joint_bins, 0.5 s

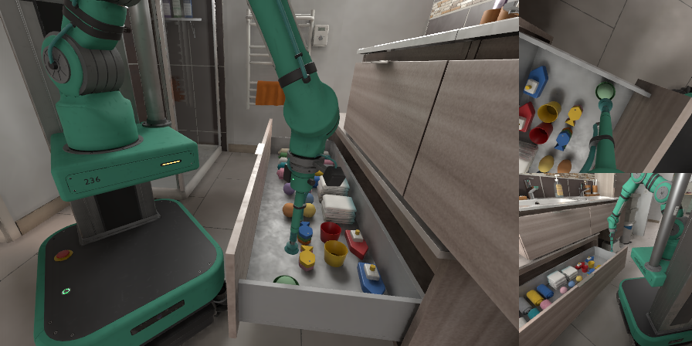R joints -32 34 18 100 -10 34 35, 480 264 169, -2 -2 -100, -18 -98 3, 40. Torso joints 274. Camera 747 -58 551, -70 58 -42, 63 78 3

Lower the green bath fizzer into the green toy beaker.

128 127 127 128 128 129 128 255 128
